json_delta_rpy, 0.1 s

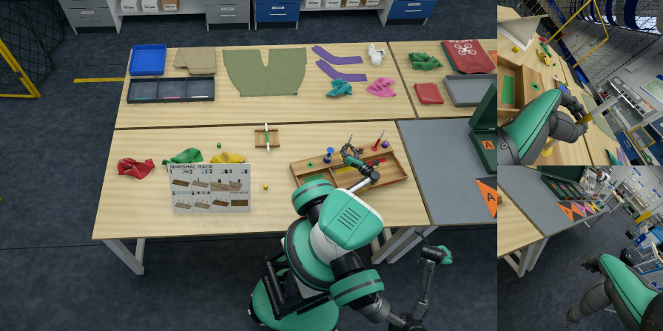R 451 -168 256, 0 0 -100, 100 0 0, 96, tips 15 -12 123, 21 106 124, 4 106 125, -13 107 122, -28 104 102. L 424 524 175, 26 97 1, 97 -26 -2, 8, tips 15 -36 124, 23 -59 125, 6 -59 124, -10 -43 56, -22 -42 51. Base. Camera -443 -362 1725, 17 51 -84, 95 -31 0

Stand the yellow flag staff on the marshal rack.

{"left": {"position": {"x": -0.4, "y": -0.2, "z": -2.8}, "grip": 0.00}}
